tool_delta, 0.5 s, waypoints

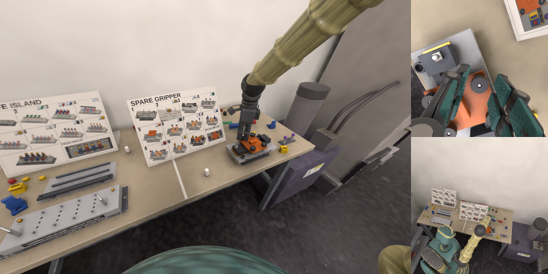R 177 396 515, 0 100 0, 24 0 97, 37. Base. Camera 502, 0 63 78, 100 0 0

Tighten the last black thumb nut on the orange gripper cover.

R500500516500501479463 B500500500
